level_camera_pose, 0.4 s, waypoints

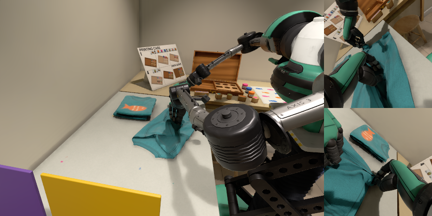R 97 406 842, -9 100 2, -98 -9 17, 0, tips 14 44 121, 18 57 125, 4 54 125, -13 51 122, -27 53 109. L 103 423 669, -1 100 1, -14 1 -99, 18, tips 15 -31 124, 21 -64 125, 4 -64 125, -13 -59 122, -27 -61 109. Base. Camera 438, 2 47 88, 100 -5 0
R524602461491600502402491517000t500500500i500500500m500500500r500500500l500500500 L526606417499600501486501401018t500500500i500500500m500500500r500500500l500500500 B500500500

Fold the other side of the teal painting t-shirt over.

Rt505526486i502481492m500492495 L526606417500600500486500401018t500502501
